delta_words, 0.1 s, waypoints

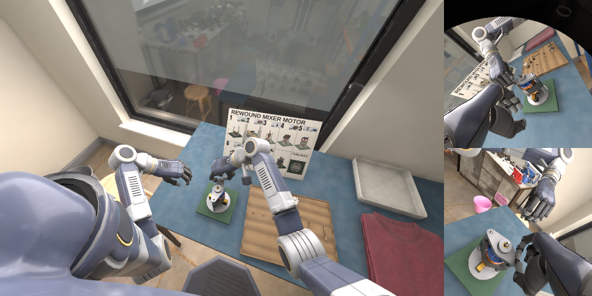R -1 630 342, 0 100 0, -100 0 10, 0, tips 14 37 106, 22 56 109, 6 45 72, -10 41 64, -22 40 57. L -159 610 318, 20 98 3, -97 21 -13, 19, tips 15 -30 125, 21 -64 125, 4 -65 126, -12 -65 122, -28 -67 109. Base. Camera 764, 0 77 63, 100 0 0

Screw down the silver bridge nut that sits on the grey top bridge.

R right 1 cw 1 open 1t507504497i497495497m500500499r500500499l500500499 L right 1 ccw 1t500500500i500500500m500500501r500500500l500500500 B500500500
